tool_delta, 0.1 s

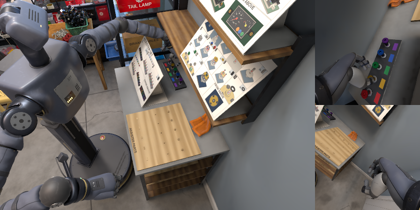R -178 730 165, 0 100 0, 93 0 38, 11, tips 17 28 107, 17 66 108, 6 43 74, -10 40 66, -21 39 60. L 118 989 1097, -13 99 4, -93 -14 33, 31, tips 15 -24 124, 24 -70 125, 6 -69 125, -10 -40 66, -21 -40 59. Base. Camera 1082, -1 81 58, 100 1 0

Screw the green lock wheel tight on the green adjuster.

R499500500500500500501t500500500i500500500m500500499r500500500l500500499 L521483497500500500501t500500500i500500500m500500500r500500501l500500500 B500500500
